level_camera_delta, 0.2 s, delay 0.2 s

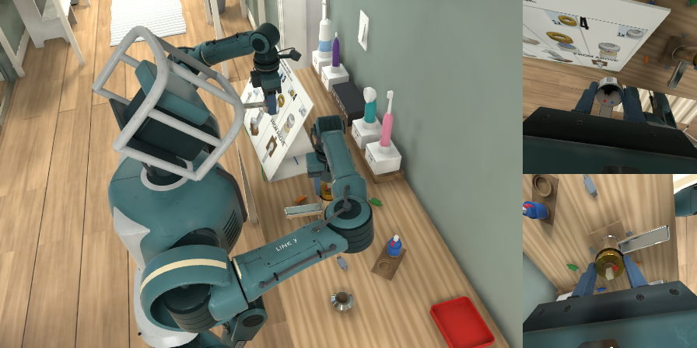R 101 917 827, 2 100 0, -100 2 -6, 48. L -44 798 1052, -1 100 0, 22 0 -98, 44. Base. Camera 1062, -6 71 70, 100 9 0

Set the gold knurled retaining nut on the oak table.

R500500500500395500490 L500500500500500500490 B500500500
